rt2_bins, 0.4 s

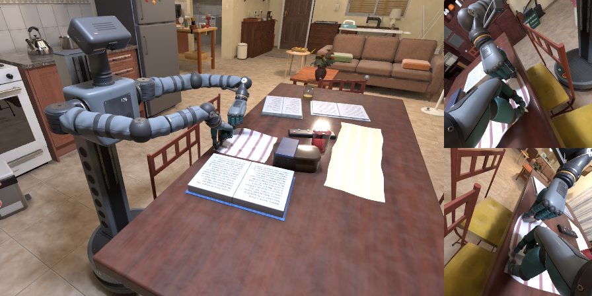R 412 254 16, 2 2 -100, 4 100 2, 18, tips 15 19 125, 16 59 125, 6 44 74, -9 40 66, -21 39 59. L 406 389 34, 1 -2 -100, -11 99 -2, 0, tips 15 -38 124, 23 -49 125, 6 -45 63, -10 -43 56, -22 -42 51. Camera 906 -600 568, -42 75 -50, 87 50 1

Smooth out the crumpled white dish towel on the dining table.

0 128 132 130 128 128 128 225 128 128 128 129 123 128 128 128 128 128 128 128 128 128 128 128 128 128 128 128 128 255 128 128 128 128 128 128 128 128 128 128 128 128 128 128 128
